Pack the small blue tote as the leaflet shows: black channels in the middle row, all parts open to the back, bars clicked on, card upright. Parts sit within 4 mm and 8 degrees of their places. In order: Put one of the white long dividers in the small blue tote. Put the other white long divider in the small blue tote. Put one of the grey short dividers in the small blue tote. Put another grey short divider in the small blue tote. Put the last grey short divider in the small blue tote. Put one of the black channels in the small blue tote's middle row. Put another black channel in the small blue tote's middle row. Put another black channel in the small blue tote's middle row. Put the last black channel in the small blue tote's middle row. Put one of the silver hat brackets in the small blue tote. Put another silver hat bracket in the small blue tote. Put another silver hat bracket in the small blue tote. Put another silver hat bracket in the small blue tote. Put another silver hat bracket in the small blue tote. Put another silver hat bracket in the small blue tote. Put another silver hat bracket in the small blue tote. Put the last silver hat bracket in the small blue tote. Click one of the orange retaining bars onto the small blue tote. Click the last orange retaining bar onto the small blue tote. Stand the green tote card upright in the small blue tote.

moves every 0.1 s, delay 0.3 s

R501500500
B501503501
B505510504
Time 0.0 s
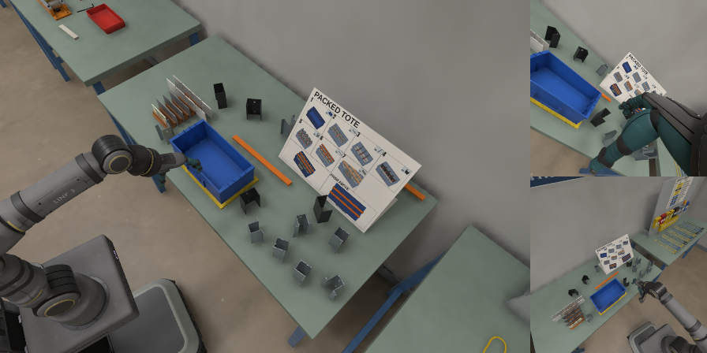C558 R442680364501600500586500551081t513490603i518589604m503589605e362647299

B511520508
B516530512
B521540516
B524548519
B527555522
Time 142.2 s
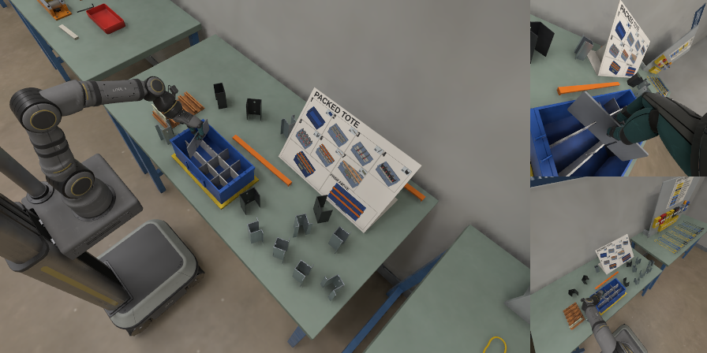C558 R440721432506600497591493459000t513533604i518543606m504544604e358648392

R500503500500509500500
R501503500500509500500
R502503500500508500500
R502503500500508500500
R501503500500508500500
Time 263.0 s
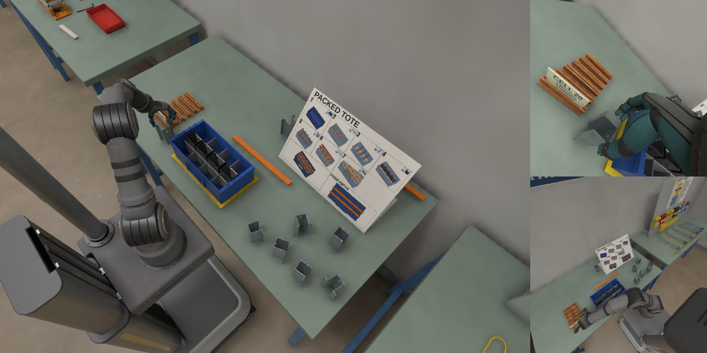C558 R404728454489599491580514558051t513507605i518571605m504571605e414640375

R501504500
R502507499
R502511499
R502513499500501500500
R502513500
R502510500
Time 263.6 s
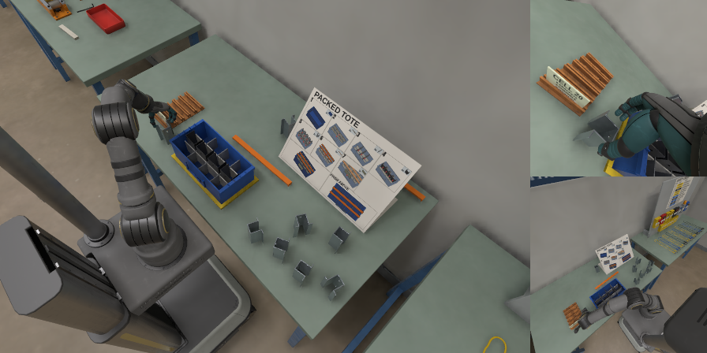C558 R404729454489599491580514558051t513507605i518571605m504571605e414641376

R501506500
R501504499
hold
hold
hold
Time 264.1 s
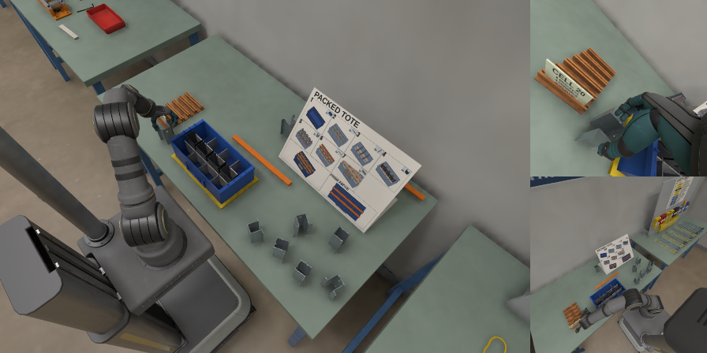C558 R405734454489599491581514557051t513507605i518571605m504571605e413642377

Rt500503500i500497500m500497500
Rt500505500i500494500m500495500
hold
Rt500504500i500495500m500495500
Rt500504500i500495500m500495500
Rt500504500i500495500m500495500
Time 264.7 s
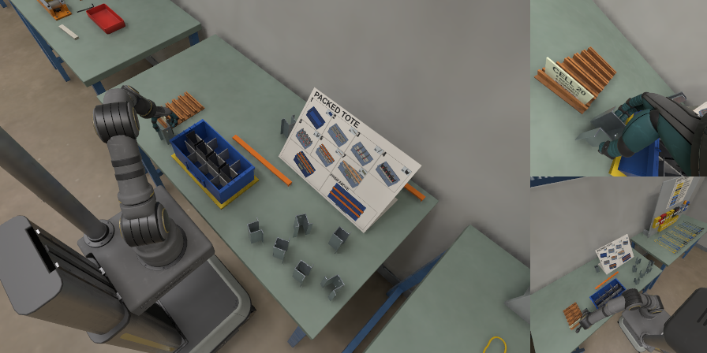C558 R405735454489599491581514557045t513510605i518568605m504568605e413643378

Rt500504500i500496500m500495500
Rt500505500i500496500m500495500
Ri500496500m500495500
Rt500504499i500498500m500499500
Rt501511498i500494499m500498499
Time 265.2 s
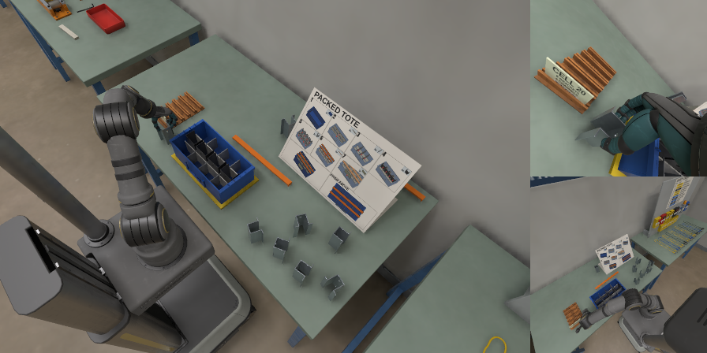C558 R405735454489599491581514557032t513516605i518561605m504561605e413643378

Rt501518495i500490497m500496498
Rt501519495i499489497m500494498
Rt501520495i499487497m500492498
hold
hold
hold
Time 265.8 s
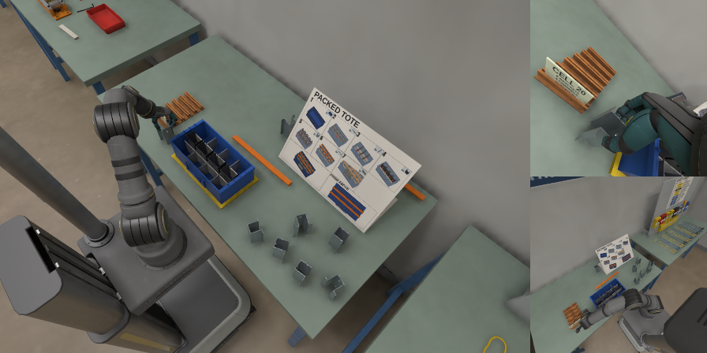C558 R405735454489599491581514557029t513518604i518560605m504560605e413643378

hold
hold
hold
R500499500
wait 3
R501497499
R501493499
R501488500
R501482500
R501475500
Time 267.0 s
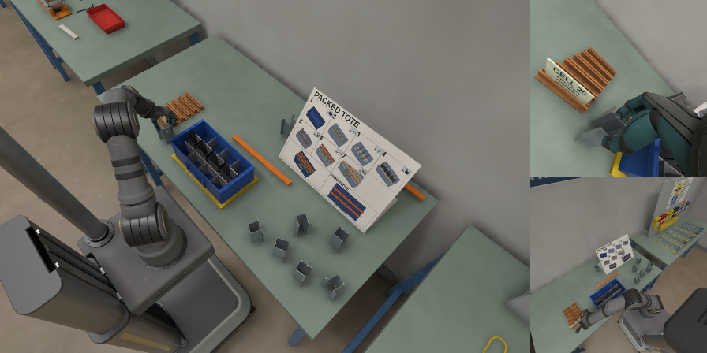C558 R404735454489599491581514557029t513518604i517559605m504560605e413643378

R501468500
R501463499
R501459499
R500457499
R500457499
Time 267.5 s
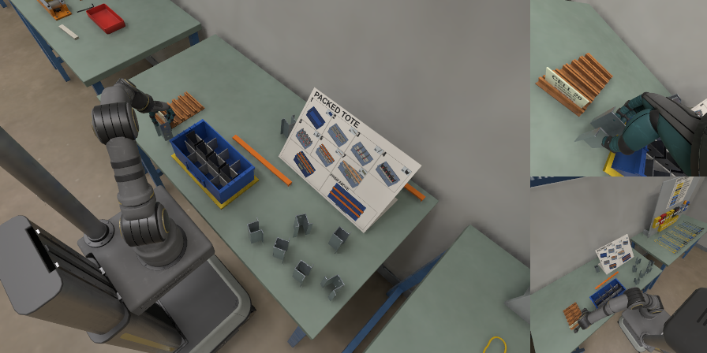C558 R404727454489599491581514557029t513518604i517559605m504560605e414640375

R501462499500502500500
R505468499500505500500
R511479498500510500500
R516489497500515500500
R519496496500518500500
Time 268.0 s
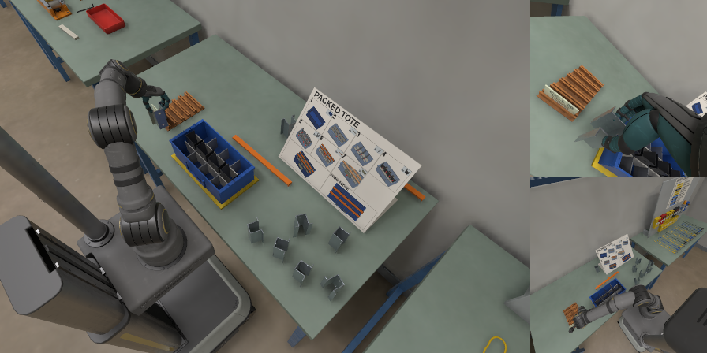C558 R404709454489599492581514557029t513518604i517559605m504560605e415636369

R519499495500519500500
R519500495500519500500
R519500496500519500500
R519500497500518500500
R520500497500518500500
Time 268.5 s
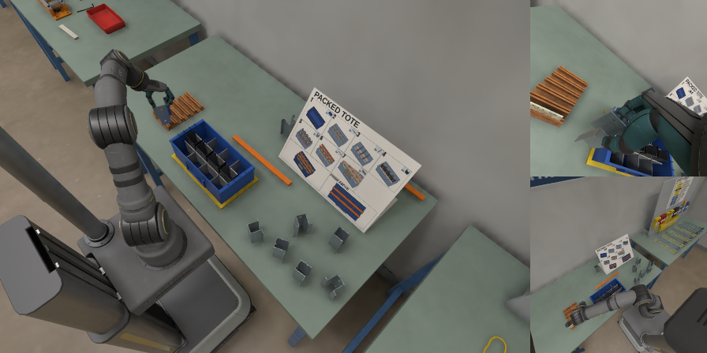C558 R410704452488599494591514538029t513518604i517559605m504560605e416636369

R520501497500519500500
R519501496500519500500
R518501495500519500500
R518500495500518500500
R518499495500518500500
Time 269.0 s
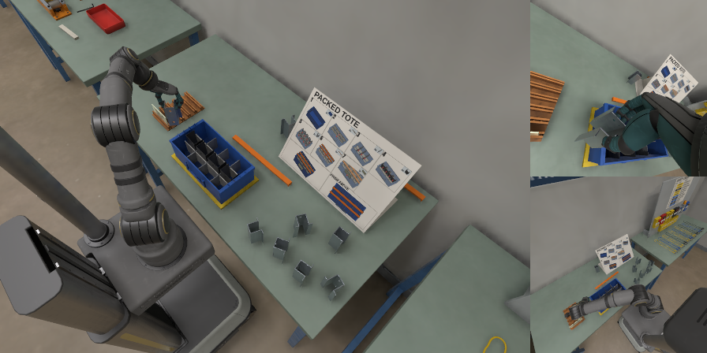C558 R417704451487599498598514514029t513518604i517559605m504560605e416637371

R519499496500519500500
R520499496500519500500
R520499495500519501500
R519499495500518500500
R519500495500518500500
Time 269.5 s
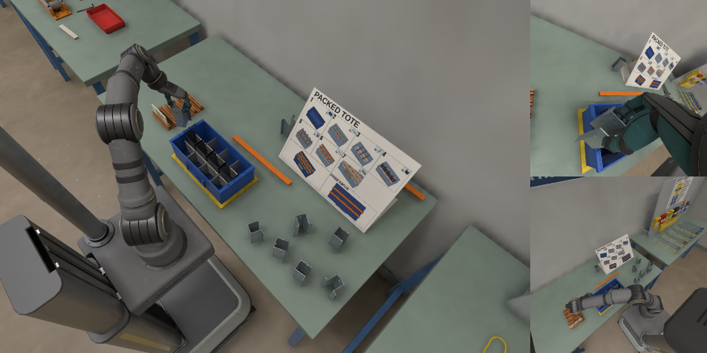C558 R426705449486599502598514483029t513518604i517559605m504560605e417639374

R518500495500519500500
R518500496500519501500
R518499496500519500500
R518499496500518500500
R517498497500516500500
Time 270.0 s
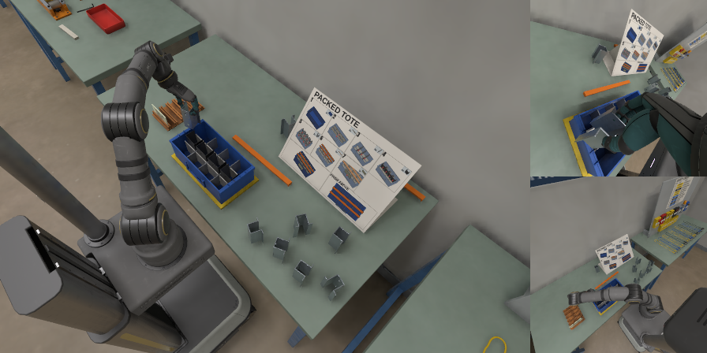C558 R434705448487599506588514456029t513518604i517559605m504560605e419641376

R514499497500514501500
R512499497500512500500
R510500497500510500500
R507499498500507500500
R505500499
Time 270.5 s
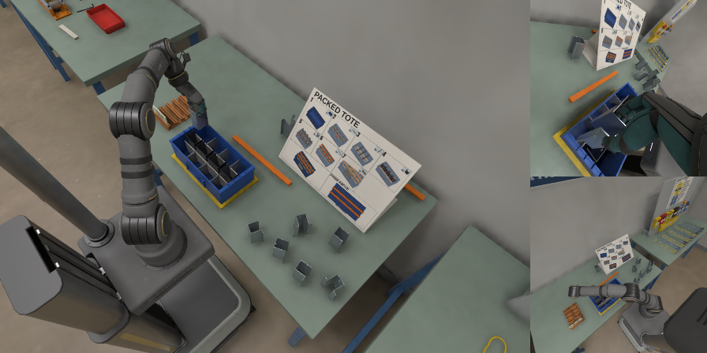C558 R440705447489599509575514435029t513518604i517559605m504560605e422643379

R503499500500502500500
R502499499
hold
hold
hold
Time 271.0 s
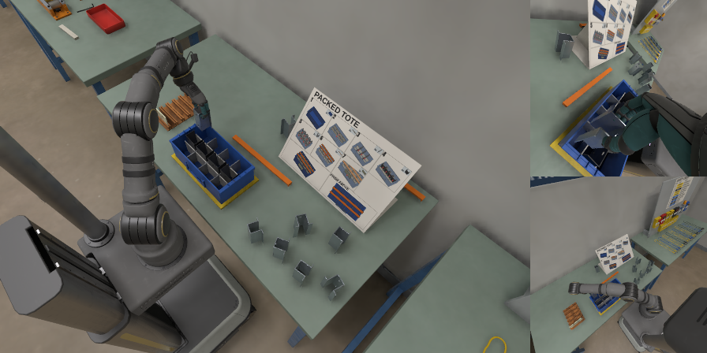C558 R444705446490599510566514427029t513518604i517559605m504560605e423645381

R500500500
R500502500499499500500
R500505500498499499500
R499508499498499498500
R499510499
